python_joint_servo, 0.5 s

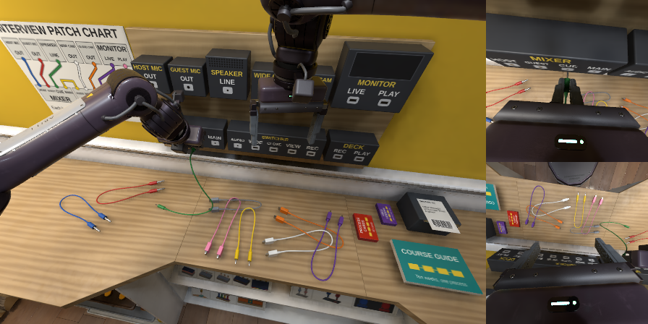R joints 139 19 -117 90 -84 46 151, 486 -101 386, 0 0 -100, 0 100 0, 110. L joints 83 38 -73 92 -75 -27 124, 640 126 246, 56 -12 -82, -21 -98 0, 10. Torso joints 743. Base. Head -2 44. Camera 139 -3 658, 72 -3 -70, -4 -100 0
right.servo_j([2.429, 0.337, -2.048, 1.564, -1.465, 0.794, 2.640])
right.gripper.move(0.110)
left.servo_j([1.455, 0.655, -1.268, 1.607, -1.307, -0.473, 2.165])
left.gripper.move(0.010)
torso.move(0.743)
base.move(0.000, 0.000, 0.000)
head.move(-0.042, 0.768)

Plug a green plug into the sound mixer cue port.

left.servo_j([1.454, 0.651, -1.270, 1.594, -1.299, -0.473, 2.155])
left.gripper.move(0.000)
